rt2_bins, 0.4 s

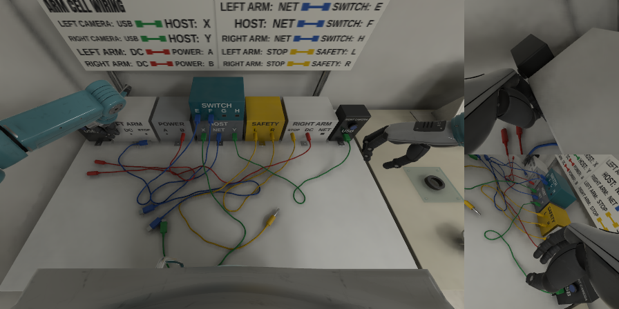R 369 -359 174, 0 0 -100, 64 77 0, 28, tips 16 25 124, 24 68 125, 7 69 125. L 552 421 57, 15 -1 -99, -5 -100 1, 0, tips 2 -55 116, 18 -33 117, 8 -52 126. Base. Head 0 55. Camera 123 0 548, 57 0 -82, 0 -100 0

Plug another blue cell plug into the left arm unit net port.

0 128 128 128 128 128 128 182 128 128 128 128 128 128 128 128 128 128 127 128 128 128 128 255 127 125 127 128 128 128 128 129 128 128 128 128 128 128
